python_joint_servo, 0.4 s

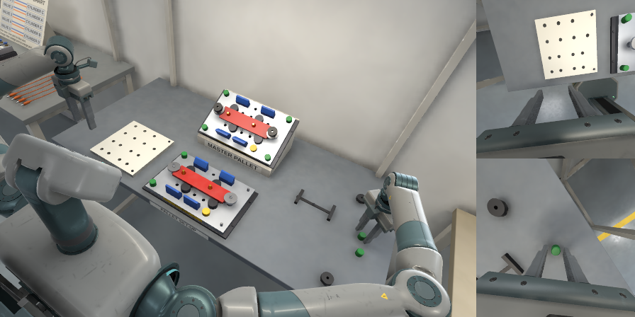R joints 97 57 -101 75 -85 86 -118, 660 -517 26, 0 0 -100, -71 -71 0, 40. L joints 104 84 -76 120 106 -113 40, 399 492 185, 0 0 -100, 0 -100 0, 66. Torso joints 622. Base. Camera -45 -347 867, 64 31 -71, 52 -85 9
right.servo_j([1.699, 1.003, -1.762, 1.305, -1.481, 1.509, -2.063])
right.gripper.move(0.040)
left.servo_j([1.814, 1.470, -1.318, 2.102, 1.856, -1.979, 0.698])
left.gripper.move(0.066)
torso.move(0.622)
base.move(0.000, 0.000, 0.000)

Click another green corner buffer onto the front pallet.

right.servo_j([1.692, 1.008, -1.761, 1.314, -1.486, 1.494, -2.059])
right.gripper.move(0.000)
